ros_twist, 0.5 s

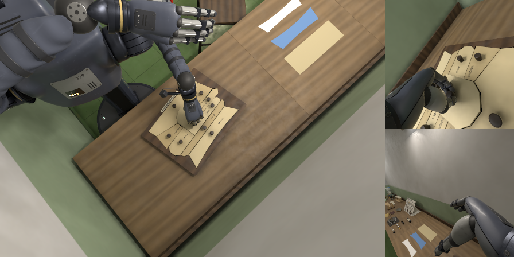R 210 352 699, -25 73 -64, 79 54 30, 96, tips 15 -12 123, 21 106 124, 4 106 125, -13 107 122, -28 104 102. L 299 315 50, 2 2 -100, -98 19 -1, 10, tips 15 -34 124, 21 -57 126, 4 -59 125, -13 -54 122, -28 -55 110. Camera 524 212 1181, -15 8 -99, 43 91 1

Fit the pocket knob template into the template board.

right_twist: {linear: {x: 0.000, y: 0.000, z: 0.000}, angular: {x: 0.00, y: 0.00, z: 0.00}}
right_gripper: {position: 0.096}
right_thumb: {thumb_x: 0.000, thumb_y: 0.000, thumb_z: 0.000}
right_index: {index_x: 0.000, index_y: 0.000, index_z: 0.000}
right_middle: {middle_x: 0.000, middle_y: 0.000, middle_z: 0.000}
right_ring: {ring_x: 0.000, ring_y: 0.000, ring_z: 0.000}
right_little: {little_x: 0.000, little_y: 0.000, little_z: 0.000}
left_twist: {linear: {x: 0.000, y: 0.001, z: -0.012}, angular: {x: 0.00, y: 0.00, z: 0.00}}
left_gripper: {position: 0.000}
left_thumb: {thumb_x: 0.000, thumb_y: 0.000, thumb_z: 0.000}
left_index: {index_x: 0.000, index_y: 0.000, index_z: 0.000}
left_middle: {middle_x: 0.000, middle_y: 0.000, middle_z: 0.000}
left_ring: {ring_x: 0.000, ring_y: 0.000, ring_z: 0.000}
left_little: {little_x: 0.000, little_y: 0.000, little_z: 0.000}
